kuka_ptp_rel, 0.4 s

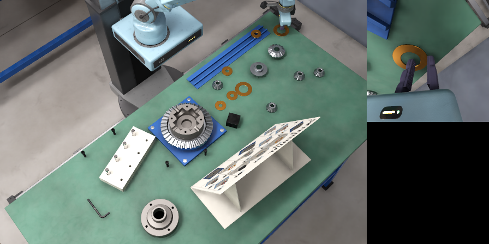R joints -29 52 36 85 -53 64 11, 441 449 17, 0 0 -100, -73 68 0, 26. Torso joints 487. Base. Camera 1175 -712 1453, -39 30 -87, 66 75 -4

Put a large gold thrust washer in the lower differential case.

PTP_REL {A1 -0.29, A2 0.27, A3 -0.13, A4 -0.08, A5 -0.05, A6 -0.23, A7 0.32}
